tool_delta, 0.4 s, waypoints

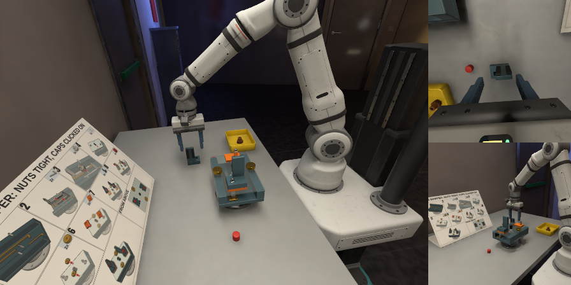R -111 397 652, 1 100 0, -99 1 -14, 65. Base. Camera 474, -3 51 86, 100 6 0

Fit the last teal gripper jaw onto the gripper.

R500500559
